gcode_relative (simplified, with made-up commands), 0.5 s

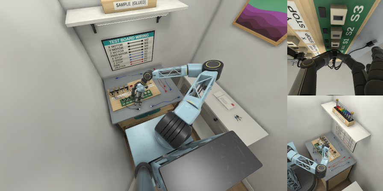R 535 80 61, -7 61 -79, -100 -5 5, 8, tips 0 -17 175, 30 113 166, 0 14 178, -30 115 165. Base. Camera 4 177 899, 50 -20 -84, -37 -93 0

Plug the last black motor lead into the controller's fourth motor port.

G91 G1 X-1.0 Y0.3 Z-0.9 A0.0 B0.0 C0.0 S0.0
M100 (index) 0.0 -12.0 7.0
M100 (ring) 0.0 -12.4 7.6
